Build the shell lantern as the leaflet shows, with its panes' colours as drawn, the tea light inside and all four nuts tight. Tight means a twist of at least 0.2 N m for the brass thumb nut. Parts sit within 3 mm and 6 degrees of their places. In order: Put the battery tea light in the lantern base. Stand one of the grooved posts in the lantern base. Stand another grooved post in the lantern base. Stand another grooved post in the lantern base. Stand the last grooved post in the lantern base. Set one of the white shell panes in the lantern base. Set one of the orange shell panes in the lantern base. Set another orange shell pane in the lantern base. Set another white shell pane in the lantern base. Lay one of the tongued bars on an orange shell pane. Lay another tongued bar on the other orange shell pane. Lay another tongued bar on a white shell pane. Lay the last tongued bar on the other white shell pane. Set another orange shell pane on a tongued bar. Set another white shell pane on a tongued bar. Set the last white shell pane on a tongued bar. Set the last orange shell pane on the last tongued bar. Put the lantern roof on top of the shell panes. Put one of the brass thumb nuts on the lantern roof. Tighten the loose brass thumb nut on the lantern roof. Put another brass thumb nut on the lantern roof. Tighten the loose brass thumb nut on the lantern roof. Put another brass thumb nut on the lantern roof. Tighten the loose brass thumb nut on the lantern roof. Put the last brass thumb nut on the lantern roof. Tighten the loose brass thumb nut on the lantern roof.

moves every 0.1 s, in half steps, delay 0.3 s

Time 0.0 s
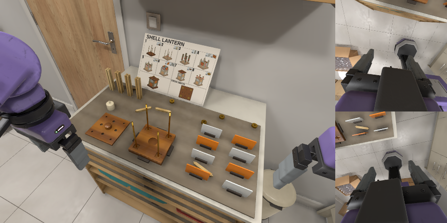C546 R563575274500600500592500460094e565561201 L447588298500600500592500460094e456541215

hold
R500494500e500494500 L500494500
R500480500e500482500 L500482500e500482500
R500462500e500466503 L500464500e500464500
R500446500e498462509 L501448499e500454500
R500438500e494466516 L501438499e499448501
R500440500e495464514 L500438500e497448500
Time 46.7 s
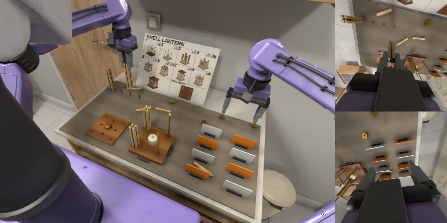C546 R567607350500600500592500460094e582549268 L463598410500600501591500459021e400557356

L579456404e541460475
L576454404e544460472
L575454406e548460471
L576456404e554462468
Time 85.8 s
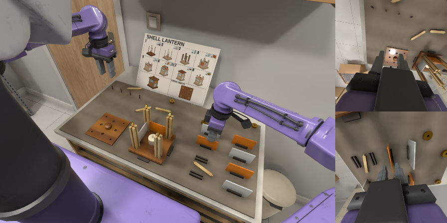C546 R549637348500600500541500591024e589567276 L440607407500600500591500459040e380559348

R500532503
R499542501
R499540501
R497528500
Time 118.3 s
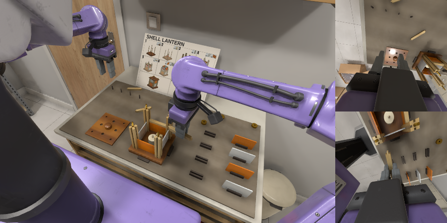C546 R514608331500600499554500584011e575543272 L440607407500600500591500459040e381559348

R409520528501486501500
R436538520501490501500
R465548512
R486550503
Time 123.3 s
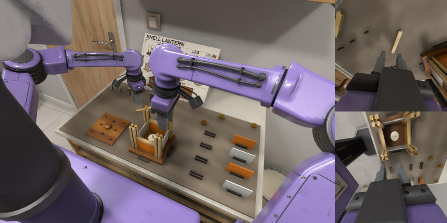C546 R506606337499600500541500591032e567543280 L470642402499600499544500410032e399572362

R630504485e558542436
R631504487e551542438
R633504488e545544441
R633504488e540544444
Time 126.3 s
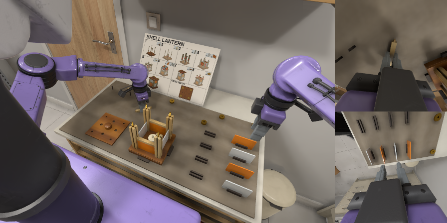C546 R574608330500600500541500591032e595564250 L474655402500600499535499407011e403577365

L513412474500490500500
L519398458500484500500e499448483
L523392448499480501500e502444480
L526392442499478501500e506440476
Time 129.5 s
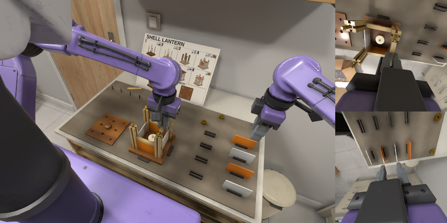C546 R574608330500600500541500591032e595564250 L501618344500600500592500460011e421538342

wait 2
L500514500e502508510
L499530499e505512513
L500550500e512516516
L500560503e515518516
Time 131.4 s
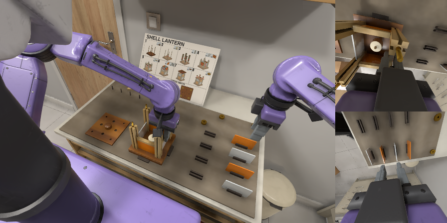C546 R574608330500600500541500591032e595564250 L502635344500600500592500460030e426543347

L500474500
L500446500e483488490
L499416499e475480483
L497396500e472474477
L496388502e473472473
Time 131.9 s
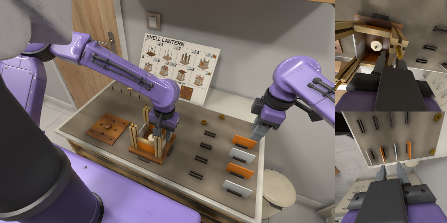C546 R574608330500600500541500591032e595564250 L502633345500600500592500460032e426543346

L493402510500504500500e475480480
L487430523500510500500e477494493
L480460546501516501500e473508508
L469482569501522501500
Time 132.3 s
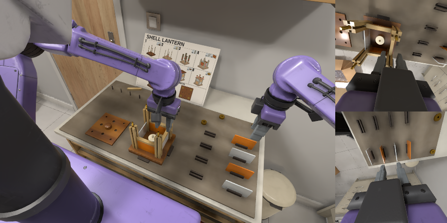C546 R574607330500600500541500591032e595564250 L501616345500600500592500460032e420538343

L460492591501528501500
L454494607501534501500
L452498613501536501500
L450504614503536503500e466546537
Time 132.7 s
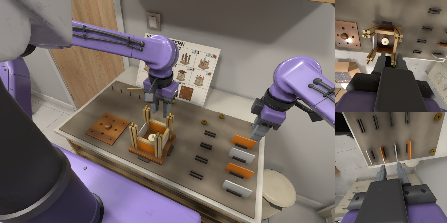C546 R574608330500600500541500591032e595564250 L498606352500600501588500452032e415539343

L452518613504536501500
L453532611504536501500
L453544608504534501500
L451552604503534503500
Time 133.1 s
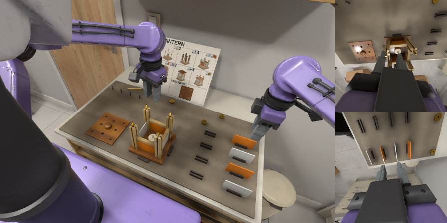C546 R574608330500600500541500591032e595564250 L489606372500600501575501433032e408546349

L454558601503532503500e485558532
L455560603504532501500
L455562603503532500500
R500500500 L455560603503532500500
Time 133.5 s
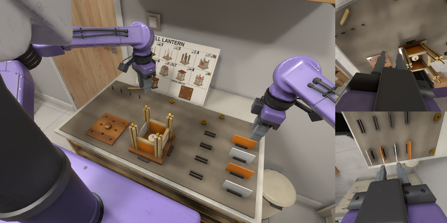C546 R574608330500600500541500591032e595564250 L480613392500600503558502418032e404555356

L455560600504532501500
L457560598504534501500
L458560600504534501500
L459560601504532501500e534558522
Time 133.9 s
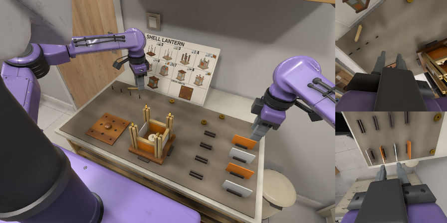C546 R574608330500600500541500591032e595564250 L472624411500600503540503408032e403566361

L461560600504532501500e543560521
L461562594504530501500e552560517
L468560574504524501500e549554512
L481552548504514501500
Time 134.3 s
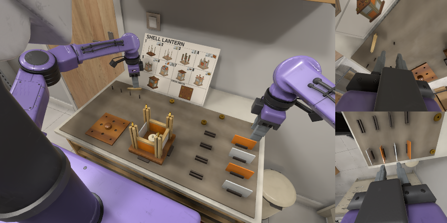C546 R574607330500600500541500591032e595564250 L463635429500600505520505402032e407575365

L494536524504508501500
hold
hold
hold
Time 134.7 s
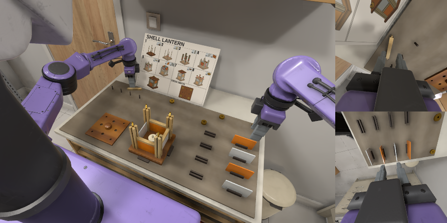C546 R574608330500600500541500591032e595564250 L457646443500600505504505400032e416586367

hold
L501514501501498499500
L503526503
L501534501
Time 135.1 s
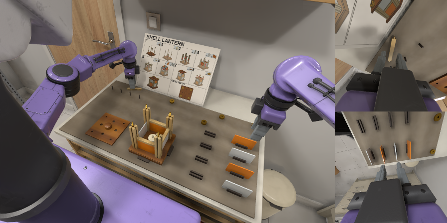C546 R574608330500600500541500591032e595564250 L457648444499600507502507400032e417587367

L501530501
L500520500
hold
hold
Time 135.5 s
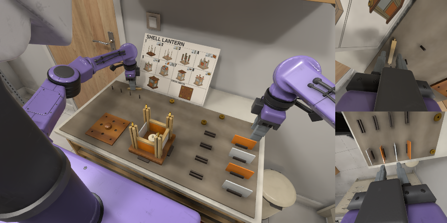C546 R574608330500600500541500591032e595564250 L457652445500600507503507400032e418588368

L500500500500500500468
hold
hold
hold
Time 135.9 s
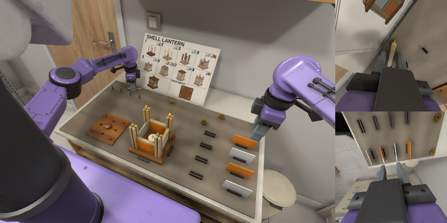C546 R574608330500600500541500591032e595564250 L457655445500600507503507400032e418589368

L500496500
L499482499
L498464496
L501452490499498499500
L503446479499494499500
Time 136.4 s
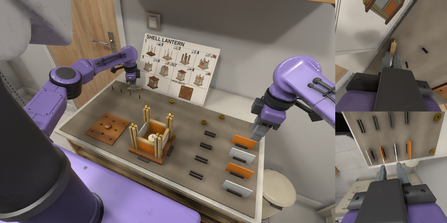C546 R574608330500600500541500591032e595564250 L457654445500600507503507400011e418589368

L511446456499486499500e453466495
L515446433499476499500e439456490
L518444411496468499500e433452482
L519442399496464499500
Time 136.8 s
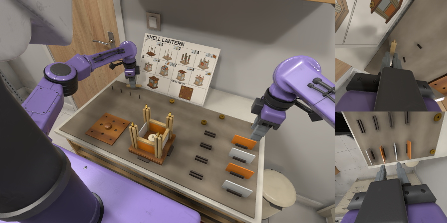C546 R574608330500600500541500591032e595564250 L458647443500600507505507400011e415585367

L522442390494462497500
L524440387494462497500
L526440388494462497500
L525440390496462499500
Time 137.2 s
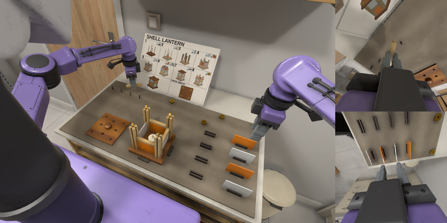C546 R574608330500600500541500591032e595564250 L461637429500600507523507403011e403576364

L523442391494460500500e479454473
L523442391494460500500
L526442394494462500500
L528442395496462499500
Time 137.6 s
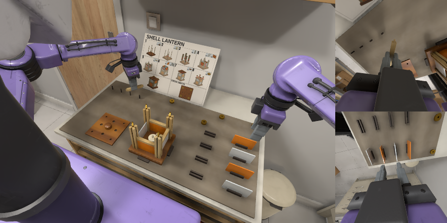C546 R574608330500600500541500591032e595564250 L465626409501600505545504411011e396566359

L529442394496462499500
L527446390496460499500e501450466
L526454391496462499500
L525464395496462499500
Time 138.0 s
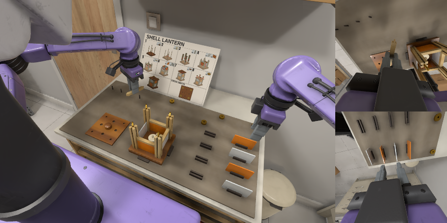C546 R574608330500600500541500591032e595564250 L470615389500600503566502425011e393557354

L524478403496464499500
L521492411496468502500
L516512428497476500500e512480484
L513532450497482500500e510494498
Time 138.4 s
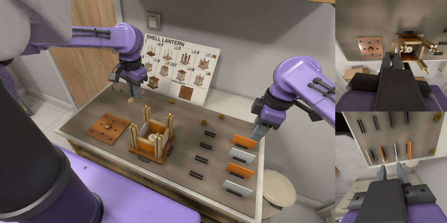C546 R574608330500600500541500591032e595564250 L475606369500600502582501443011e394548347

L509546473e506506508
L504548490e506510514
L501540499
L500528500
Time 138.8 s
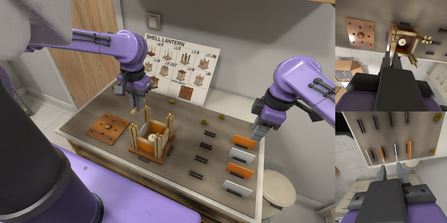C546 R574608330500600500541500591032e595564250 L478608356500600501591500458011e396543343

L500514500
L500506500
hold
hold
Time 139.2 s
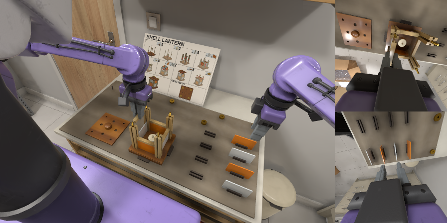C546 R574608330500600500541500591032e595564250 L479615354500600500591500459011e397544345

hold
L500506503500498500500
L502514504
L502514504
hold
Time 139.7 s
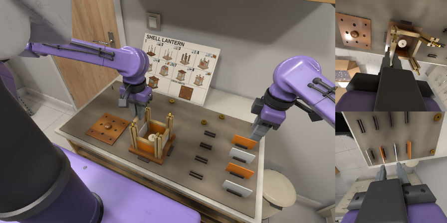C546 R574608330500600500541500591032e595564250 L479616354500600500591500459011e397545346

L499502499
hold
hold
hold
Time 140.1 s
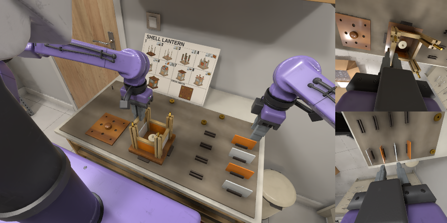C546 R574608330500600500541500591032e595564250 L479618355500600500592500460011e398545346

L500512500
L500528500
L501550501
L501562501e511522524
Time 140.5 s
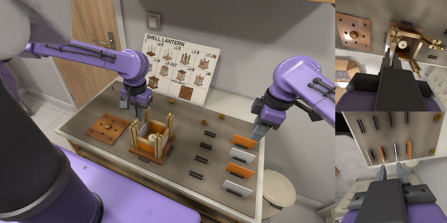C546 R574608330500600500541500591032e595564250 L479618355500600500592500460011e397545346

L501564501e511524524
L500558500e508522521
L499542501
L500526503
